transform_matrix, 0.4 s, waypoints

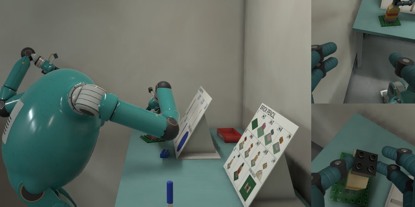R 468 160 139, 3 77 -63, 95 17 25, 30, tips 0 -20 146, 12 33 146, -12 22 146. L 88 410 305, 80 -15 -58, -18 -98 0, 72, tips 0 45 145, 12 -44 147, -12 -44 147. Base. Camera -225 -1792 548, 34 93 -17, 94 -34 -1
right matrix: -0.305 0.952 0.028 0.468 0.609 0.172 0.774 0.160 0.733 0.253 -0.632 0.139; gripper: 0.030; thumb: 0.000 -0.020 0.146; index: 0.012 0.033 0.146; middle: -0.012 0.022 0.146
left matrix: 0.568 -0.178 0.803 0.088 -0.101 -0.984 -0.147 0.410 0.817 0.002 -0.577 0.305; gripper: 0.072; thumb: 0.000 0.045 0.145; index: 0.012 -0.044 0.147; middle: -0.012 -0.044 0.147
base: 0.000 0.000 0.000

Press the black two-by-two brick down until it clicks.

right matrix: -0.310 0.951 0.021 0.467 0.606 0.181 0.775 0.161 0.733 0.253 -0.632 0.142; gripper: 0.015; thumb: 0.000 -0.005 0.140; middle: -0.012 0.007 0.141
